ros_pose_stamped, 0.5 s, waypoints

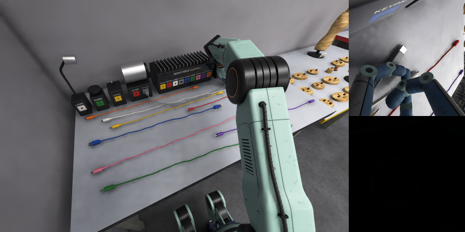R 578 -357 26, -6 -61 -79, -78 -47 42, 8, tips 0 -11 135, -18 -10 95, -5 1 146. Base. Camera 90 181 465, 62 -24 -75, -37 -93 0
pose: {position: {x: 0.5784, y: -0.3570, z: 0.0260}, orientation: {x: 0.849, y: -0.418, z: 0.112, w: 0.302}}
gripper: {position: 0.0083}
thumb: {thumb_x: 0.0000, thumb_y: -0.0106, thumb_z: 0.1355}
index: {index_x: -0.0181, index_y: -0.0101, index_z: 0.0947}
middle: {middle_x: -0.0051, middle_y: 0.0006, middle_z: 0.1461}
base: {forward: 0.0000, left: 0.0000, turn_left: 0.000}

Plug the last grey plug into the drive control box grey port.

pose: {position: {x: 0.5766, y: -0.3609, z: 0.0707}, orientation: {x: 0.908, y: -0.291, z: 0.206, w: 0.219}}
gripper: {position: 0.0086}
thumb: {thumb_x: 0.0000, thumb_y: -0.0127, thumb_z: 0.1407}
index: {index_x: -0.0180, index_y: -0.0100, index_z: 0.0951}
middle: {middle_x: -0.0055, middle_y: 0.0004, middle_z: 0.1461}
base: {forward: -0.0001, left: 0.0000, turn_left: 0.000}
